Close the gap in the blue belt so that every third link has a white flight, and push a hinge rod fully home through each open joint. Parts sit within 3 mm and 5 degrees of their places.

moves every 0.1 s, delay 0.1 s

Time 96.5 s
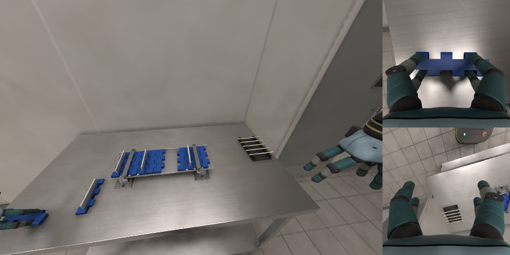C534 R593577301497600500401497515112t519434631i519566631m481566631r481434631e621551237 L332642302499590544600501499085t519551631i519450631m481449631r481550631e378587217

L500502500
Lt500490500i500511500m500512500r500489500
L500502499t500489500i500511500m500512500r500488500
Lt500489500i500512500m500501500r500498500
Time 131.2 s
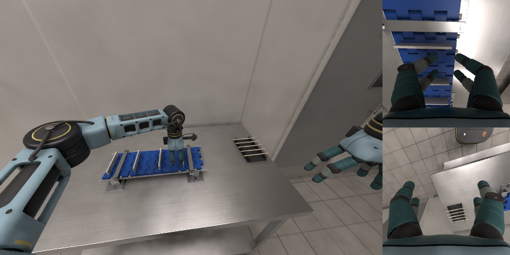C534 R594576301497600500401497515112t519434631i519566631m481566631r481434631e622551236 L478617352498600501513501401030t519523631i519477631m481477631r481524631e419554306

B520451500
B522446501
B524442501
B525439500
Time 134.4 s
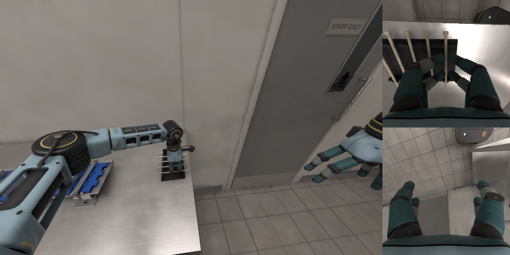C534 R593576301497600500401497515112t519434631i519566631m481566631r481434631e621551236 L476633351499600501513501401004t519511630i519490629m481491629r481511629e416561305

hold
hold
hold
hold
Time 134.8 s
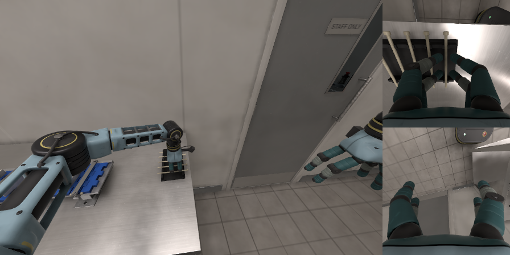C534 R593576301497600500401497515112t519434631i519566631m481566631r481434631e621551236 L476633351499600501513501401012t519514631i519486631m481486631r481514631e416561305

L497508498
L494515498
L494521498
L495520499
L498514499
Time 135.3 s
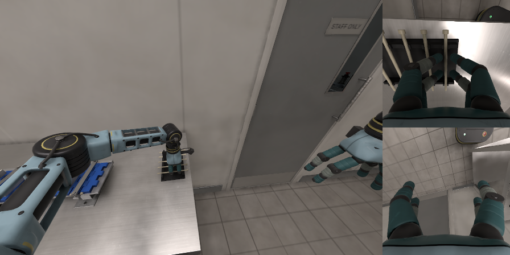C534 R593576301497600500401497515112t519434631i519566631m481566631r481434631e621551236 L475637351499600501513501401012t519514631i519486631m481486631r481514631e416563305

hold
hold
hold
hold
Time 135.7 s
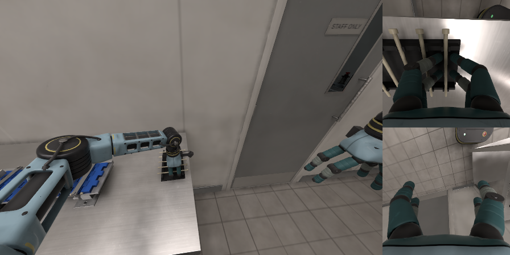C534 R593576301497600500401497515112t519434631i519566631m481566631r481434631e621551236 L475641351499600501513501401012t519514631i519486631m481486631r481514631e416565305

Lt500495500i500505500m500504500r500495500
hold
Lt500495500m500504500
Lt500495500i500505500m500504500r500495500
Lt500495500i500505500m500504500r500495500
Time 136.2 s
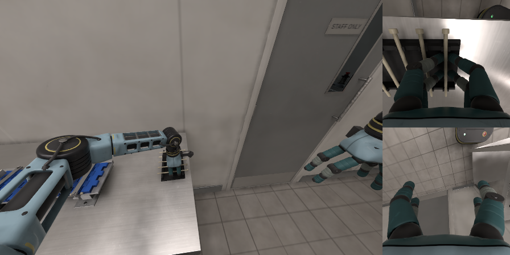C534 R593576301497600500401497515112t519434631i519566631m481566631r481434631e621551236 L475641351499600501513501401003t519510631i519490631m481489631r481510631e416565305

Lt500496500i500505500m500504500r500495500
Lm500504500
Lt500496499i500505498m500504499r500496499
L499497499t500494497i500507496m500506497r500494497
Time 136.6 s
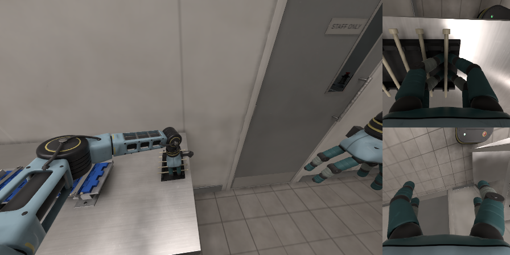C534 R593576301497600500401497515112t519434631i519566631m481566631r481434631e621551236 L475641351499600501513501401000t519506632i519493632m481493631r481506631e416565305

L498487499t500495498i500507497m500505498
L496474498500498500500t500495498i500507497m500505498
L490464495500492500500r500495498
L482460491500484500500
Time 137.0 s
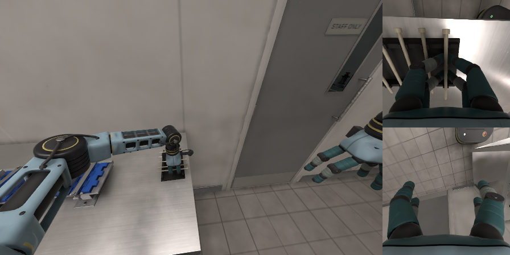C534 R593576300497600500401497515112t519434631i519566631m481566631r481434631e621551236 L474637351499600501513501401000t519505631i519494631m481494630r481504630e415563305

L470457485500476500500
L460457480500469500500
L453463477499464500500e458482475
L449472477499459500500
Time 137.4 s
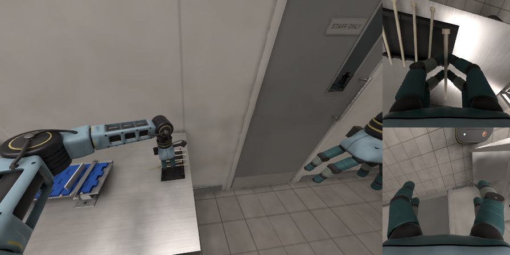C534 R593577300497600500401497515112t519434631i519566631m481566631r481434631e621551236 L468625348499600501532502405000t519504631i519494631m481495631r481504630e405557300

L448482475499452501500
L447490474499446501500
L443496472499442501500
L439498470499440500500
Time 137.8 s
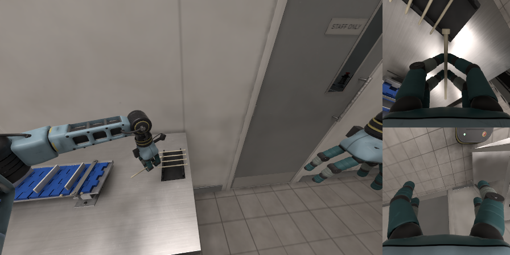C534 R593576301497600500401497515112t519434631i519566631m481566631r481434631e621551236 L450615339498600501578502438000t519504631i519494631m481495631r481504630e391554290

L436499469499440500500
L435499470499440500500
L435500471499441500500
L435500470499441500500
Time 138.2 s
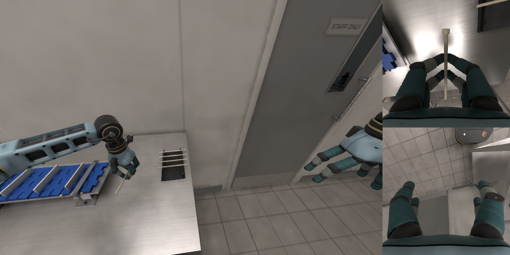C534 R593576301497600500401497515112t519434631i519566631m481566631r481434631e621551236 L432615330499600500600501493000t519504631i519494631m481495631r481504630e377557273

L436500469499440501500
L435500468499440501500
L434500470499440501500e492514446
L434500471499441500500e496514450
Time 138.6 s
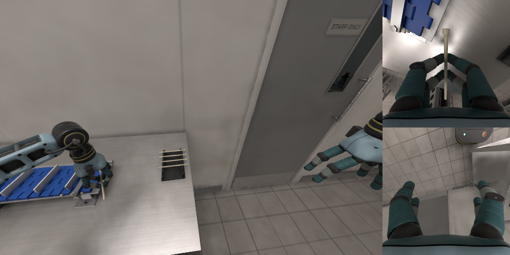C534 R593576301497600500401497515112t519434631i519566631m481566631r481434631e621551236 L408615319501600499576500565000t519504631i519494631m481494631r481504630e370561253

L435500471499441500500e500514454
L435501470499440500500e502512457
L436501468499440501500e504510461
L435501467498440501500e505510465
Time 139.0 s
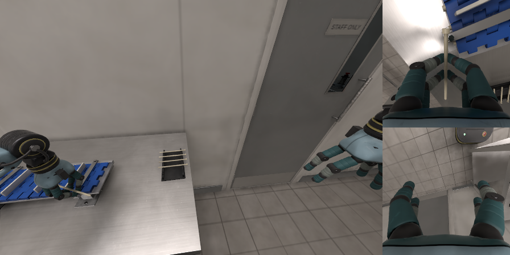C534 R593576301497600500401497515112t519434631i519566631m481566631r481434631e621551236 L389615311502600499526500596000t519504631i519494631m481494631r481504630e369566236

L435500466499441501500e507508468
L435501466499441501500e507506473
L438502467499440501500e506505478
L440504469499440501500e505504484
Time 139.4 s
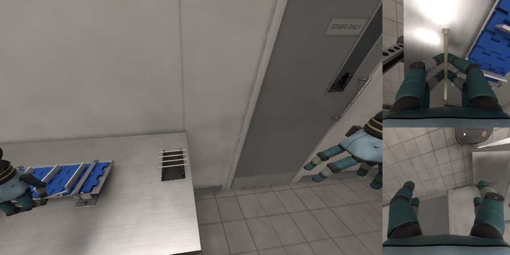C534 R593577301497600500401497515112t519434631i519566631m481566631r481434631e621551237 L365615300503600500451501587000t519504631i519494631m481494631r481504630e371570224

L445507471499443501500e504504489
L448513473499449501500e503503492
L450525475499456501500e502503495
L451534477500461501500e501504499
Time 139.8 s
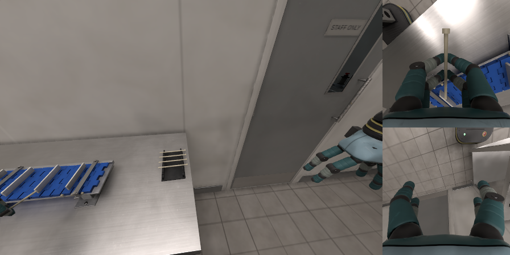C534 R593577301497600500401497515112t519434631i519566631m481566631r481434631e621552237 L346618291503600501408502539000t519504631i519494631m481494631r481504630e373571220

L456538481500466501500e500504503
L463536486500471501500e498504507
L469527495500480502500e496502514
L472518503e495500520
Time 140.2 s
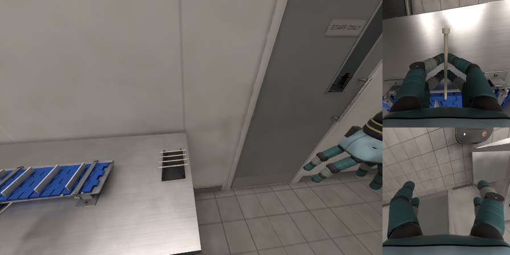C534 R594577301497600500401497515112t519434631i519566631m481566631r481434631e622552237 L333628285503600501400503502000t519504631i519494631m481494631r481504630e373572221

L474511509
L477508511
L484504508
L491501504500500501500
